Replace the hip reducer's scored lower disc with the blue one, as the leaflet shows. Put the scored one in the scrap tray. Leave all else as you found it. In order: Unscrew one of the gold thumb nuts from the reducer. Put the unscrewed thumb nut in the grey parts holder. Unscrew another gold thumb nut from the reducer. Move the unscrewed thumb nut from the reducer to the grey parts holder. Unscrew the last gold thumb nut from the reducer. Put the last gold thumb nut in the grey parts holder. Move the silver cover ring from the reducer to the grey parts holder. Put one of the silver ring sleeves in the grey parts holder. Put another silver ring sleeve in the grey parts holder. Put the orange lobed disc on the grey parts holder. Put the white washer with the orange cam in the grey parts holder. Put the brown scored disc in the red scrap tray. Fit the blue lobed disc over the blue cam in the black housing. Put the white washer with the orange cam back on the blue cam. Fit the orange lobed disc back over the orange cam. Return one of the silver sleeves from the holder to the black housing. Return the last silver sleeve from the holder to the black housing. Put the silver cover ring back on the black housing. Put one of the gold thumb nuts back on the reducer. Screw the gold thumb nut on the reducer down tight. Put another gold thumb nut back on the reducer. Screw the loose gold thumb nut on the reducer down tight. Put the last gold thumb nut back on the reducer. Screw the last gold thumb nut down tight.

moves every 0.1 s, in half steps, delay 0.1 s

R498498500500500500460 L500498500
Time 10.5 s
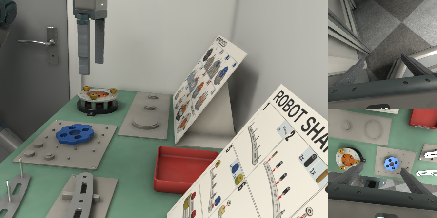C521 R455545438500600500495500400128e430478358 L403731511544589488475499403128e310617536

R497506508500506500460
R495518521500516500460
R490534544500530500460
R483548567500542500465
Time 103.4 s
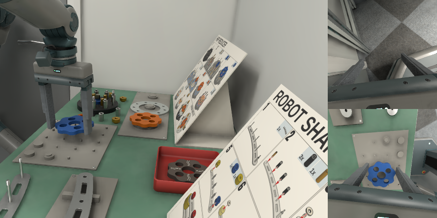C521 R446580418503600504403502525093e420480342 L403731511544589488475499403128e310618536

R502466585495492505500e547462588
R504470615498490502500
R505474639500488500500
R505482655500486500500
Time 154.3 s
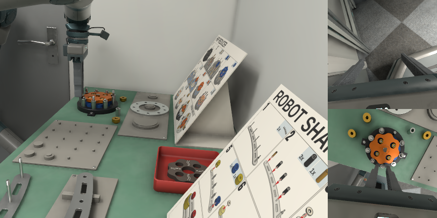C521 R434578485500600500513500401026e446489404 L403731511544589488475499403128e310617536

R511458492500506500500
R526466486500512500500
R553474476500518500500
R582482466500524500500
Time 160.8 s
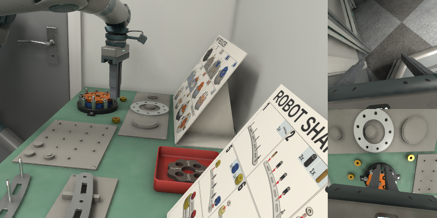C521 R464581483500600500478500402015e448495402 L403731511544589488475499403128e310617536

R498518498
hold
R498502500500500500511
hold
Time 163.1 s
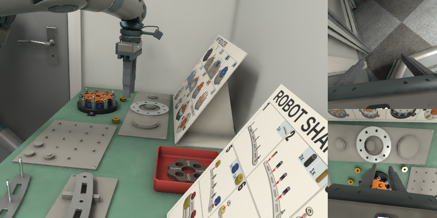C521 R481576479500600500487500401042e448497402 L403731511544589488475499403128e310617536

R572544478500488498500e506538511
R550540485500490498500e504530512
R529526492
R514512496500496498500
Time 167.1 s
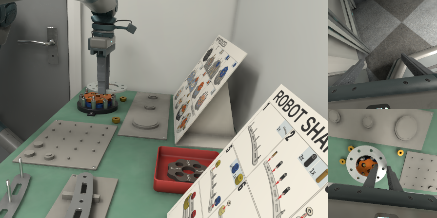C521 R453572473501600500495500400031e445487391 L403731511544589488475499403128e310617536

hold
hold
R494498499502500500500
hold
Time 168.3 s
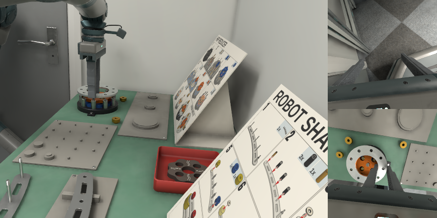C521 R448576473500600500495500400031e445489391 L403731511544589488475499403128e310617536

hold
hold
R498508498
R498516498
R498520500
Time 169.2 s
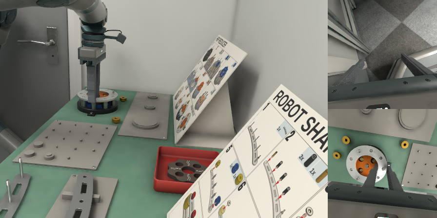C521 R448580473500600500495500400042e446491392 L403731511544589488475499403128e310617536

hold
hold
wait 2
R498488500
R498476500
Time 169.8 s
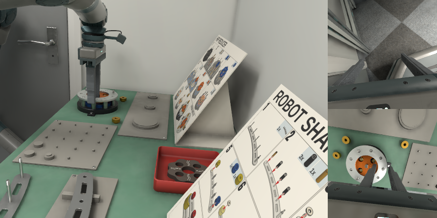C521 R448580473500600500495500400042e446491391 L403731511544589488475499403128e310617536

R498466500
R498462502
R499466510500496500500
R501470524500492500500
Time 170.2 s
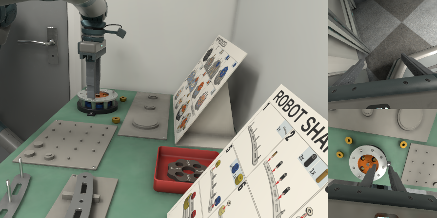C521 R448574474500600500495500400042e445488391 L403731511544589488475499403128e310617536

R505476548500486500500
R508482572500482500496
R511488597500478500500e507504596
R512492619500476500500
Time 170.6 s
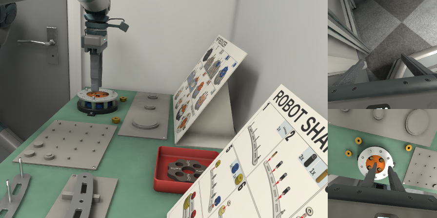C521 R450571484500600500504500400038e446488401 L403731511544589488475499403128e310617536

R514496633500474498500
R515500635502474498500
R513504623502474498500
R513508605502476498500
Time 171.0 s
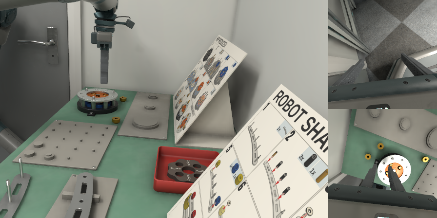C521 R453571505500600500519500402038e445491422 L403731511544589488475499403128e310617536

R509512580502480498500
R505518554502484498500
R502526530
R500534512
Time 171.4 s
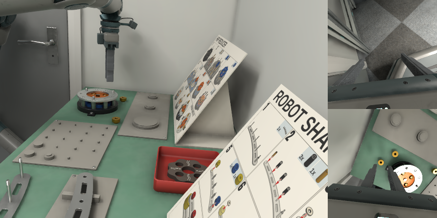C521 R454574516500600500528500404038e444495433 L403731511544589488475499403128e310617536

R501538504
R498542500500498500500
R498540498
R498534498e503518504
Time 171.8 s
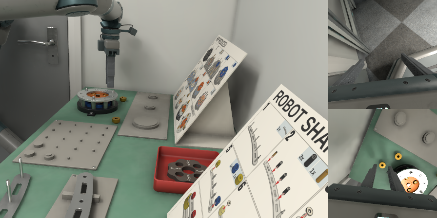C521 R454581517500600500530500404038e445499434 L403731511544589488475499403128e310617536

R498522498e500506502
Re500504502
hold
hold
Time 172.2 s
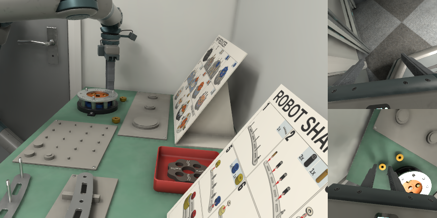C521 R454584517500600500530500405038e445500434 L403731511544589488475499403128e310617536

hold
R498502498
R498508498
R498518498
R498526498
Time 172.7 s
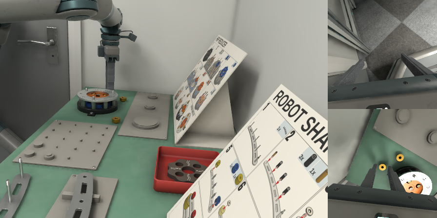C521 R454585517500600500530500405038e445501434 L403731511544589488475499403128e310617536

R498524498
R498518498
hold
hold
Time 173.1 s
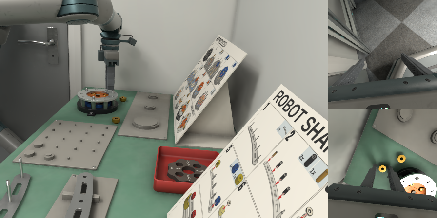C521 R454589517500600500530500405038e445503434 L403731511544589488475499403128e310617536

hold
hold
R500498498500500500462
hold
hold
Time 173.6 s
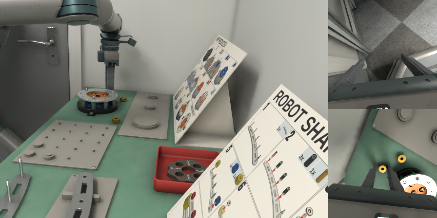C521 R454589517500600500530500405025e445503434 L403731511544589488475499403128e310617536

R498498498
R498494498
R498484498
R498468498502496500500
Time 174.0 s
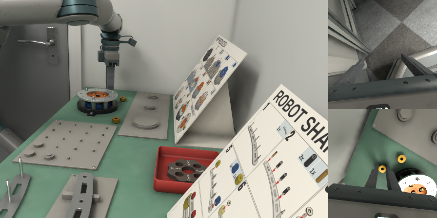C521 R454588517500600500530500405025e445503434 L403731511544589488475499403128e310617536

R498450498502488500500
R495434493500478500500
R490422485500466500500
R478426473500458500500
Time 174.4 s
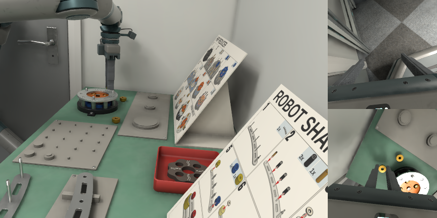C521 R454579516500600500539500408025e445498433 L403731511544589488475499403128e310617536

R466438456500450500500
R455458438500446500500
R442474419498444500500e508478424
R438488414498446500500e507484420
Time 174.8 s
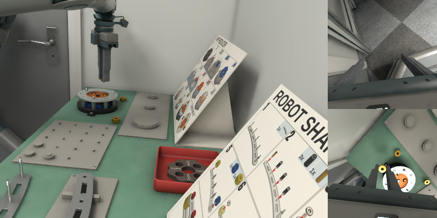C521 R448571508501600501564500423025e446493423 L403731511544589488475499403128e310617536

R440498417498450502500e506492426
R448506432498456502500
R461510449498462502500
R473508467500472502500
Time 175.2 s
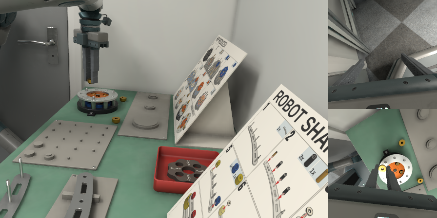C521 R439572496500600500582500443025e447492413 L403731511544589488475499403128e310618536

R485504482
hold
hold
hold
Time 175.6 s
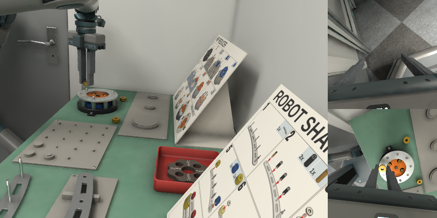C521 R438572494499600501586501448025e447493410 L403731511544589488475499403128e310618536

R498506498
R498512498
R498516498
R498514498
hold
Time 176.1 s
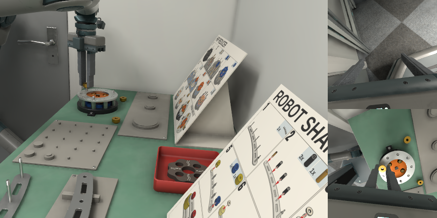C521 R438575494500600501586501448025e447494410 L403731511544589488475499403128e310618536

hold
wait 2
R498500498500502498500
R498500498498510498500
R498500498498548498500
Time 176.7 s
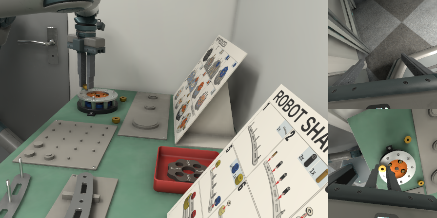C521 R438576494500600500585500448025e447495411 L403731511544589488475499403128e310618536

R498500498500590500500
R498500498500622500500e494474503
R498500498500628500511
R498500498500596500500
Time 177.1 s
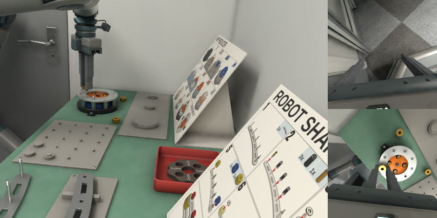C521 R438576494500600500552500414028e447491412 L403731511544589488475499403128e310617536

R498498500500554500500
R498498498500522500500
R497498496
R490500489
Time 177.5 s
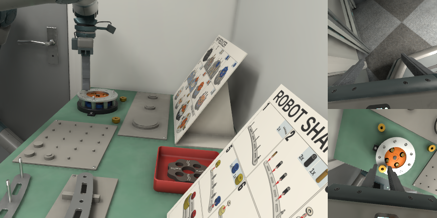C521 R437576494500600500521500402036e446490412 L403731511544589488475499403128e310617536

R488502484
R506502487
R530502496
R546500494
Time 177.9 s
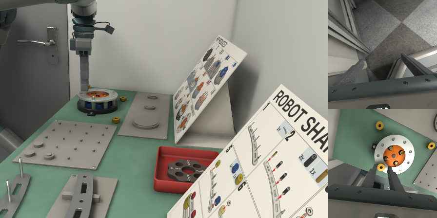C521 R437576493500600500521500402036e447490410 L403731511544589488475499403128e310617536

R546500484
R536500471
R523500459
R499500452
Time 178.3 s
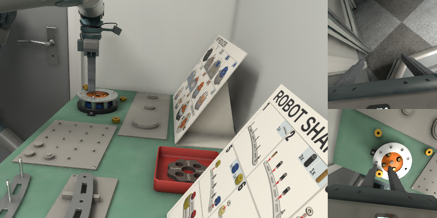C521 R444576492500600501520501402037e447492407 L403731512544589488475499403128e310617536

R480500456e496488472
R459498467e495484478
R438500476
R435500495
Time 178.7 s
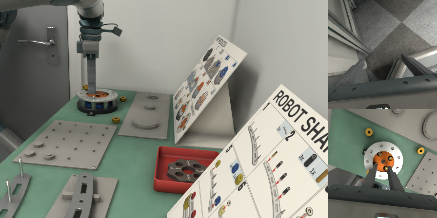C521 R442577484501600500520500402035e446489402 L404731511544589488475499403128e310617536

R445500512
R461498526
R475500538
R496500543
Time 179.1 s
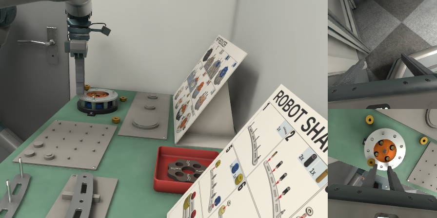C521 R434577485500600499521499402035e446489406 L403731511544589488475499403128e310617536

R514498541
R539498535
R562498526
R567498505
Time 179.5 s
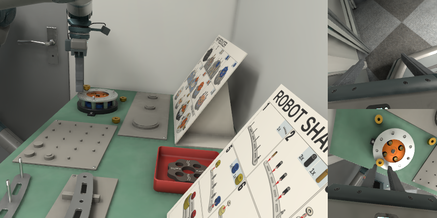C521 R435577492499600500522500402037e447491410 L403731511544589488475499403128e310617536

R553498487
R534498471
R521498459
R500498454
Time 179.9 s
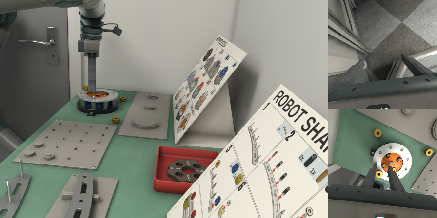C521 R444577492500600501520501402036e447492407 L403731512544589488475499403128e310617536

R480498458
R459498467e497490478
R438498476e496486486
R433500495
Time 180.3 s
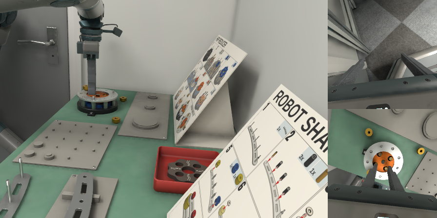C521 R442577484501600500520500402035e446490402 L404731511544589488475499403128e310617536

R443498512
R461500526
R475500538
R496500543
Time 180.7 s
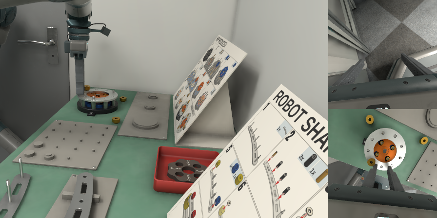C521 R434577485500600499521499402035e446489406 L403731511544589488475499403128e310617536

R514500541
R539498535
R562498524
R571498502
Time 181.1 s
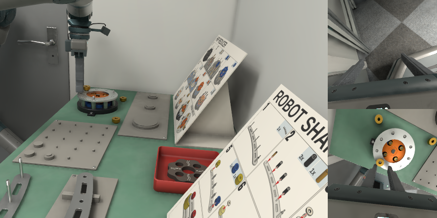C521 R435577492499600500522500402037e447491410 L403731511544589488475499403128e310617536

R561498486
R539498493
R515498506
R476498515e497492525
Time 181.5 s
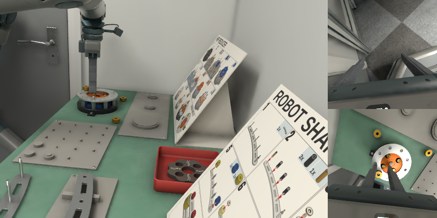C521 R445577492499600500521500402036e447493409 L404731511544589488475499403128e310617536

R448498515e495486525
R448498505
hold
hold
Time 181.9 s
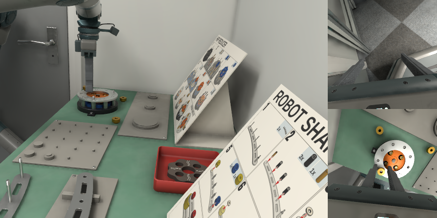C521 R438577494500600500521500402036e446490412 L403731511544589488475499403128e310617536

hold
hold
R498498500500500500482
hold
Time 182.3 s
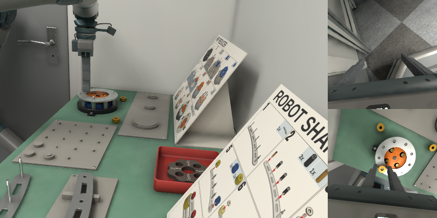C521 R438577494500600500521500402036e446490412 L403731511544589488475499403128e310617536

hold
R498500498
R498500498500506500500
R498500498500544500500
R498500498500586500490
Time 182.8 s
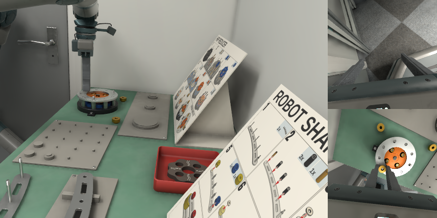C521 R438577494500600500519500402025e446490412 L403731511544589488475499403128e310617536

R498500498500620500500e493474505
R498500498500634500500
R498500498500640500500
R498500498500642500500e487464512
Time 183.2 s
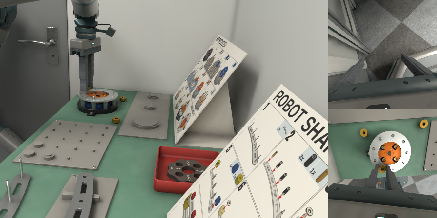C521 R438577494500600500457500410025e445486413 L403731511544589488475499403128e310617536

R498500498500642500500
R498500498500642500500
R498500498500642500500
R498500498500642500500e482458517
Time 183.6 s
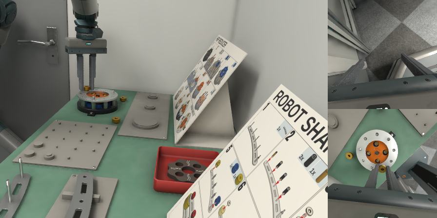C521 R438577494500600500405500468025e443480415 L403731511544589488475499403128e310617536

R498500498500642500500
R498500498500642500500
R498500498500642500500e475452524
R498498500500642500500
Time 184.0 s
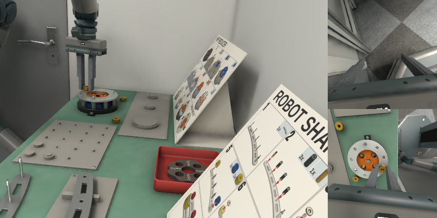C521 R438577494500600500410500544025e440472418 L403731511544589488475499403128e310617536

R498498498500644500500
R498498498500644498500
R498498498500644498500
R498498500500644498500e459444542
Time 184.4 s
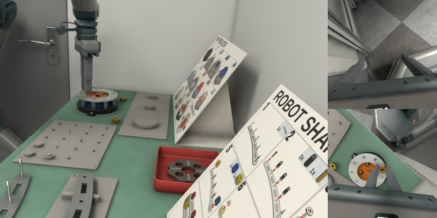C521 R437578494500600500469500595025e435464422 L403731511544589488475499403128e310617536

R500498500500644500500
R500498498500644500500
R500498498500644500500
R500496498498636500500
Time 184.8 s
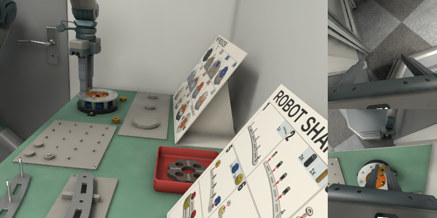C521 R437578494500600501546500589025e428456429 L403731511544589488475499403128e310617536

R498496498498600500500
hold
hold
hold
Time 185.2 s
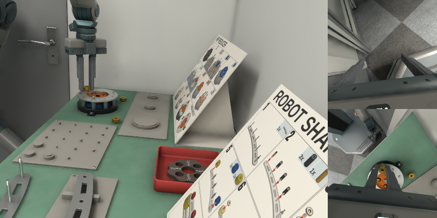C521 R437578494500600500583500555025e423452434 L403731511544589488475499403128e310617536

hold
hold
R500496498500504500513
hold
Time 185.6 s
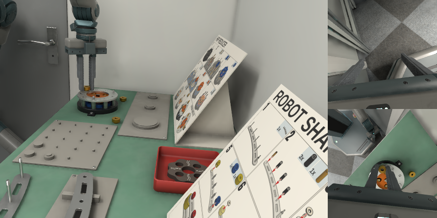C521 R437578494500600500584500554037e423452434 L403731511544589488475499403128e310617536

hold
hold
R498494498500490500500
R498484498500470500500e522516467
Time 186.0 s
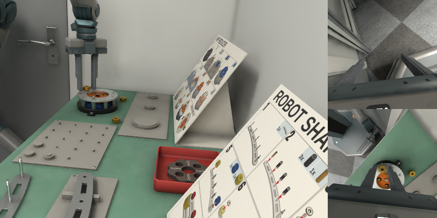C521 R438577494500600500585500553038e423452434 L403731511544589488475499403128e310617536

R498472498500444500500e530522451
R498462498502420500500e534526443
R502462500502400500500
R510464503500386500500
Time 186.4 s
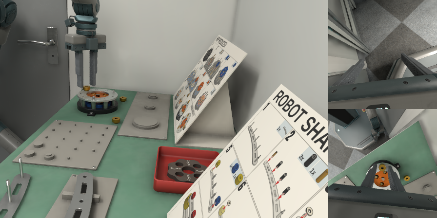C521 R438572494500600500558500581038e428455426 L403731511544589488475499403128e310617536

R523472509500376500500
R543478516500372500500
R560486524500370500500
R577490530500370500500
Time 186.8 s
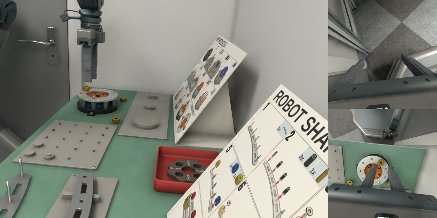C521 R444568497499600500491500600038e435465421 L403731511544589488475499403128e310617536

R588496534500370500500
R592502538502372500500
R588510536502376500500e530582526
R579518531502382498500e522572529
